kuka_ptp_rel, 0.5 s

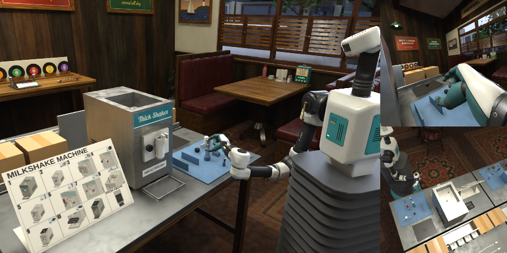R joints 3 6 100 -81 -83 124, 411 -427 172, 54 -72 -45, -47 -69 54, 29, tips 15 17 125, 15 77 126, 7 44 74, -10 40 66, -21 40 59. Torso joints 336. Base. Camera 901 741 759, -29 -88 -36, -95 30 3

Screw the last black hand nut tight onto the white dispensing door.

PTP_REL {A1 7.90, A2 11.52, A3 0.70, A4 24.72, A5 -13.83, A6 -17.93}
GRIP(29.2)
